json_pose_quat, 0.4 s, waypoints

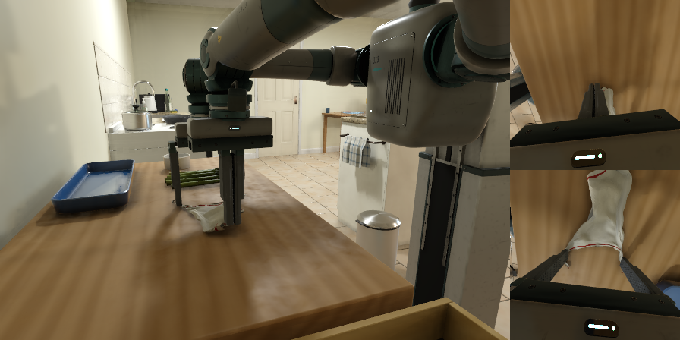R 575 84 13, 0 0 -100, 97 25 0, 127. L 530 260 34, 1 1 -100, 97 24 1, 2. Base. Camera 539 742 235, -10 -96 -24, -99 11 -2
{"right": {"position": [0.575, 0.084, 0.013], "rotation": [0.000, -0.614, -0.789, -0.001], "gripper": 0.127}, "left": {"position": [0.530, 0.260, 0.034], "rotation": [0.003, 0.618, 0.786, 0.006], "gripper": 0.002}, "base": [0.000, 0.000, 0.000]}

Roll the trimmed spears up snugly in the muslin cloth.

{"right": {"position": [0.575, 0.084, 0.008], "rotation": [0.000, -0.615, -0.789, 0.001]}, "left": {"position": [0.508, 0.257, 0.022], "rotation": [0.003, 0.606, 0.795, 0.006]}}
